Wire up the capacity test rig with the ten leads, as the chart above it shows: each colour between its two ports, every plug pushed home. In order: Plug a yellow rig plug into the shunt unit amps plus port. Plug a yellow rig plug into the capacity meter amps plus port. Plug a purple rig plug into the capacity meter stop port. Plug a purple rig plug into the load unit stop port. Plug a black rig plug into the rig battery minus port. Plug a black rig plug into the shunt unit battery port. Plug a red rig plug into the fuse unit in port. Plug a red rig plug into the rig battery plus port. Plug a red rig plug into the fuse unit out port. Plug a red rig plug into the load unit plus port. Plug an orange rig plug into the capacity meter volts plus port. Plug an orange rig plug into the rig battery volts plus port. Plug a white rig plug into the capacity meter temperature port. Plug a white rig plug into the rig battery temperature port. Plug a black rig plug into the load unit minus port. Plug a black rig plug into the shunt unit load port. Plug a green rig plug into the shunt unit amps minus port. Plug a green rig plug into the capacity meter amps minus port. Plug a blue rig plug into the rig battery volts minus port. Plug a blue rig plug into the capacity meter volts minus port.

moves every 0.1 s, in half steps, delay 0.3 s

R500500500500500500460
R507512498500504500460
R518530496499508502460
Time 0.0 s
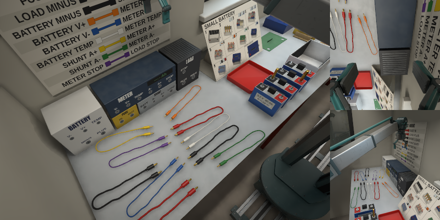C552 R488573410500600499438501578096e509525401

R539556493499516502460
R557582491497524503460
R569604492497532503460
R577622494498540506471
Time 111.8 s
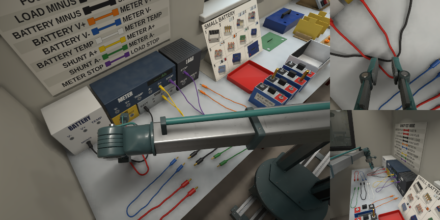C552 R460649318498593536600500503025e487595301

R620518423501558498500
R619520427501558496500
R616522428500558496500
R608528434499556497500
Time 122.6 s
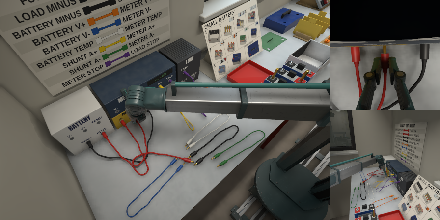C552 R455662363477593529578500562014e493608344

R490502520
R490502520
R490502522
R488502526
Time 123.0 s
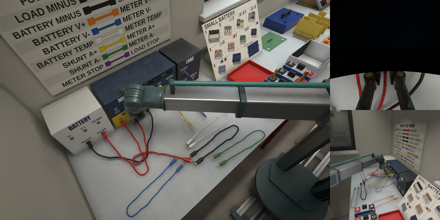C552 R454662364477593528578501563014e492608345

R488502527
R490500528
R490500528
R489500530
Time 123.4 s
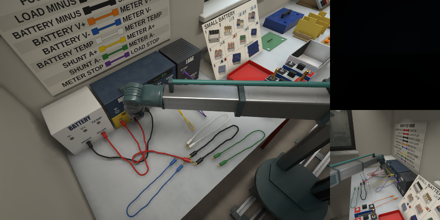C552 R453662366477593527578501563014e491608347

R499502502500500500500
hold
hold
hold
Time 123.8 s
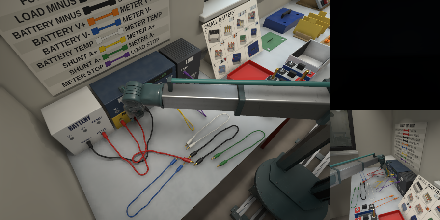C552 R453662366478594526578501563014e490608348

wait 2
R500500500500500500500
hold
R500500500
hold
R500500500500500500514
R500500500500500500512
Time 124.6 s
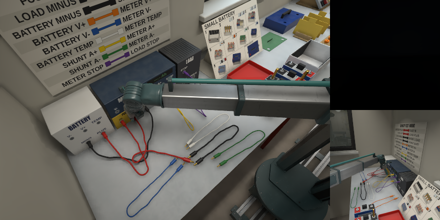C552 R453662366477594526578501563014e490607348

hold
hold
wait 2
R503492497
R510468491502500501500
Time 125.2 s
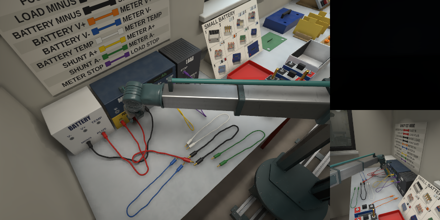C552 R453662366477594526578501563026e490607348

R516448485502492501500
R522440476502472501500
R526448471500450500503
R531462469499432502503
R532474465499422502503
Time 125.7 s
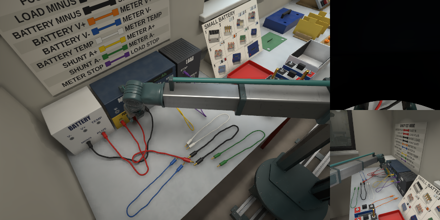C552 R454659364477594526577501564026e492605347

R536484462499416502503
R536492460499414502496
R536498460499414504500
R538502461499414504500
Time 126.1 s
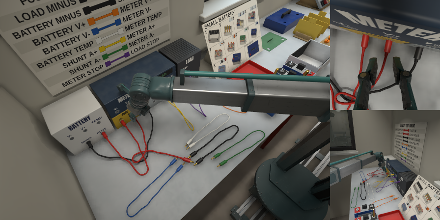C552 R458652360470594518555501583029e500599346

R542502462499414504505
R544504463499414502500
R546504462499414502500
R547504460499414502500
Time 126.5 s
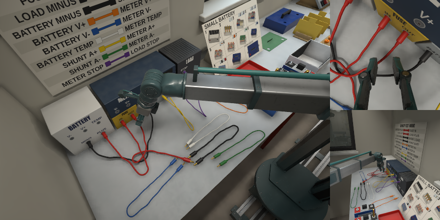C552 R464651354464593503514502599025e509598348

R545504459497414501500
R543502460497414501500
R543502460497414501500
R543502460499414504500
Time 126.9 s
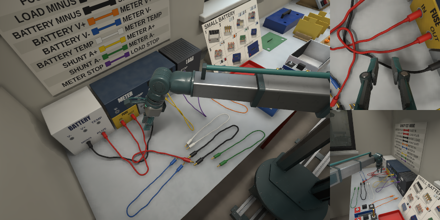C552 R471652348465593486469502595025e515599351

R545502459499414504500
R545500459499414504500
R547500460499414502500
R547500460497414501500
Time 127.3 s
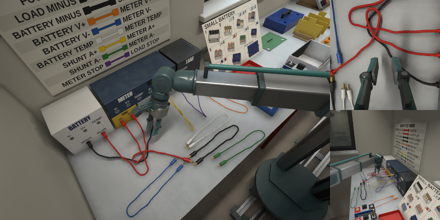C552 R478652342474592472431503572025e516599353

R548500462497414501500
R548500462497414501500
R546500462499414502500
R547500460499414502500
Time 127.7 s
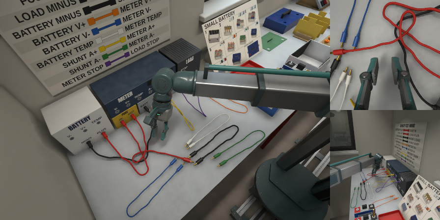C552 R485652337488592463406501535025e516600352

R545500459499414502500
R547502460499414502500
R546506464497414501500
R545514466499414502500
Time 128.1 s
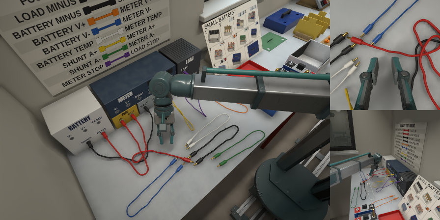C552 R492653331504592460401500490025e514600348

R544520467498414499500
R541526470500414500500
R540528472500414500500
R534530477499418502500
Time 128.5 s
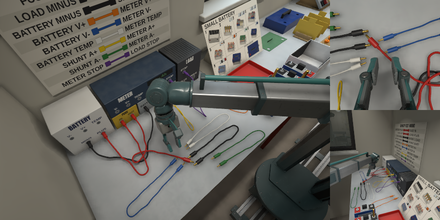C552 R499653326520592465415499447025e512600341

R529528481497428501500
R521522484497444501500
R512514490500464500500
R504508495500482500500
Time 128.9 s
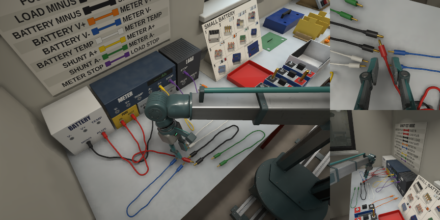C552 R504657321533592478446499416025e511604331

hold
R500502500
R500500500
hold
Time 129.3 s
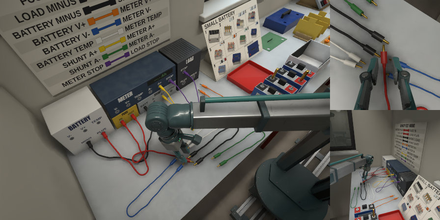C552 R507660319537592486469498405025e511606325

R499504502501500503500
R498518506504502512500
R497530509508502518500
R497538507
R499538504
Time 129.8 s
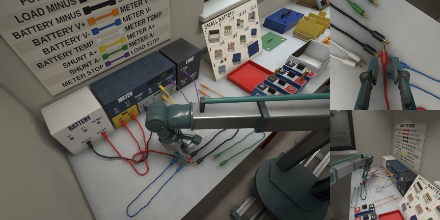C552 R506661320537592486469498405025e511607325

R499532502
R500524500
hold
R501508498500500500475
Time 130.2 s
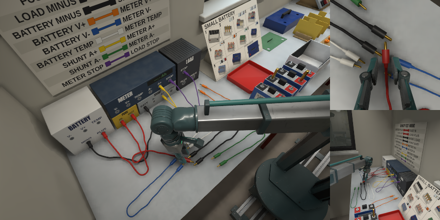C552 R506666321530595489468499405025e514609325

hold
hold
R500502500
hold
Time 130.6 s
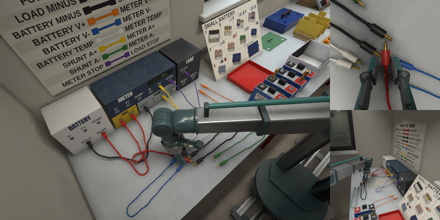C552 R506668321530595489468499405025e515612325

hold
hold
hold
hold
hold
